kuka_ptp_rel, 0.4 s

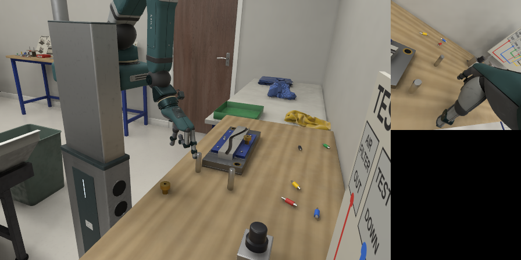R joints 104 41 144 -42 0, -18 -362 119, 0 0 -100, -25 -97 0, 72, tips 15 -13 123, 15 105 124, 6 44 74. Torso joints 850. Base. Camera -640 -836 490, 77 53 -36, 58 -81 4

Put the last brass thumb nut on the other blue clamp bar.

PTP_REL {A1 -0.07, A2 0.00, A3 0.01, A4 -0.01, A5 0.04}
SET_base({forward -75.2, left 0.0, turn_left 0.02})
